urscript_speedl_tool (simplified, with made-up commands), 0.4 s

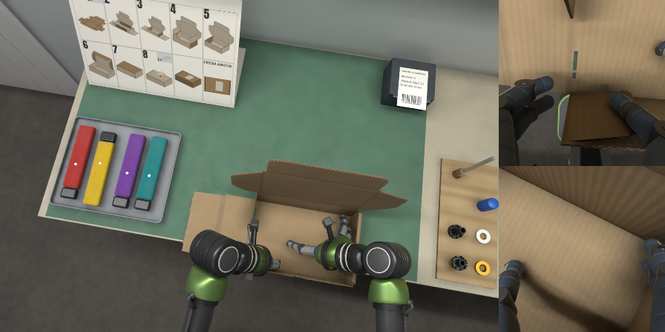R 183 981 83, -14 89 43, 93 -4 38, 126, tips 0 -75 145, 12 74 147, -12 74 146. L 12 958 17, 0 100 2, 99 0 -17, 60, tips 0 39 146, 12 -39 146, -12 -38 147. Base. Camera 1760, 1 97 26, 100 -1 0

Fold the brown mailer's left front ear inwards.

right: speedl(in_tool([0.000, 0.001, 0.000, 0.00, 0.00, 0.00]), a=5)
right: rq_move(0)
right: set_thumb([0.000, 0.000, 0.000])
right: set_index([0.000, 0.000, 0.000])
right: set_middle([0.000, 0.000, 0.000])
left: speedl(in_tool([-0.040, 0.007, 0.002, -0.01, -0.01, 0.01]), a=5)
left: rq_move(132)
left: set_thumb([0.000, 0.000, 0.000])
left: set_index([0.000, 0.000, 0.000])
left: set_middle([0.000, 0.000, 0.000])
set_base([0.000, 0.000, 0.000])
